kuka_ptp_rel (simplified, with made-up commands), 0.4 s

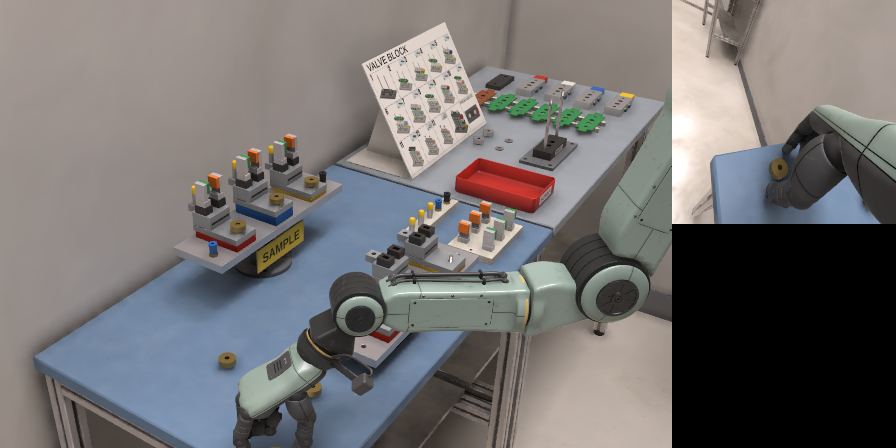R joints -25 14 79 4 -56 -6, 608 284 883, 0 0 -100, 86 51 0, 31, tips 19 22 149, 19 91 150, 8 52 89, -13 49 80. Torso joints 805. Base. Camera 228 1074 1763, 29 -82 -50, -94 -34 0

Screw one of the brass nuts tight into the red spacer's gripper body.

PTP_REL {A1 -0.02, A2 0.11, A3 -0.86, A4 0.02, A5 0.74, A6 -0.03}
GRIP(21.8)
SET_thumb({thumb_x 1.1, thumb_y 8.2, thumb_z -1.3})
SET_index({index_x 1.3, index_y -7.9, index_z -1.3})
SET_middle({middle_x 0.0, middle_y 0.9, middle_z -0.5})
SET_ring({ring_x 0.0, ring_y 0.1, ring_z -1.0})
